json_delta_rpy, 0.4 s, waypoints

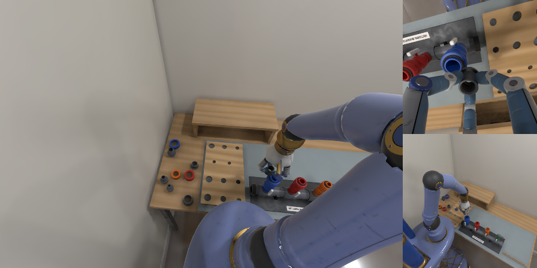R 349 -76 227, 1 -2 -100, 68 73 -1, 21, tips 0 -19 145, 14 9 144, -16 10 146. Base. Camera 15 158 842, 61 6 -79, 10 -100 0

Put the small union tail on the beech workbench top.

{"arm": {"position": {"x": -3.2, "y": 151.0, "z": -34.6}, "rotation": {"roll": 0.8, "pitch": -0.3, "yaw": -7.8}, "grip": 0.04, "thumb": {"thumb_x": 0.0, "thumb_y": 25.6, "thumb_z": -15.7}, "index": {"index_x": -27.2, "index_y": -17.1, "index_z": -20.8}, "middle": {"middle_x": 29.0, "middle_y": -21.9, "middle_z": -23.0}}, "base": {"forward": 0.0, "left": 0.1, "turn_left": 0.0}}
